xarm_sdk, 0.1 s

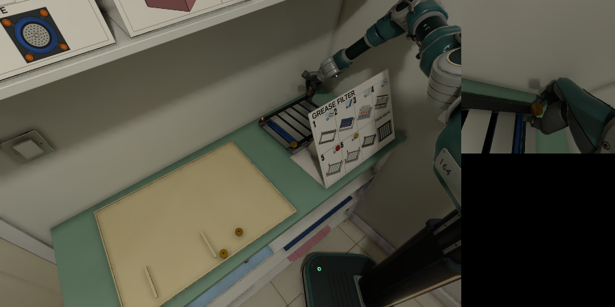R 186 -749 905, 0 -1 -100, 23 -97 1, 14, tips 14 27 124, 14 68 125, 7 45 62, -10 43 56, -22 42 51. Base. Camera 479 275 1649, 8 -65 -76, -100 -4 -7
arm.set_servo_cartesian([185.6, -748.8, 905.2, 179.6, 0.4, 13.5])
arm.set_gripper_position(127)
arm.move_thumb(13.6, 27.5, 124.4)
arm.move_index(14.5, 68.5, 125.5)
arm.move_middle(6.9, 45.2, 62.2)
arm.move_ring(-10.0, 43.2, 55.7)
arm.move_little(-21.7, 41.6, 51.1)
base.move(0.0, 0.0, 0.0)

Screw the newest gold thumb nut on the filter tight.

arm.set_servo_cartesian([186.4, -747.7, 905.3, 179.5, 0.2, 26.0])
arm.set_gripper_position(93)
arm.move_thumb(13.7, 27.5, 124.4)
arm.move_index(15.6, 61.2, 124.0)
arm.move_middle(6.8, 45.3, 62.2)
arm.move_ring(-10.2, 43.5, 55.5)
arm.move_little(-21.3, 41.6, 51.1)
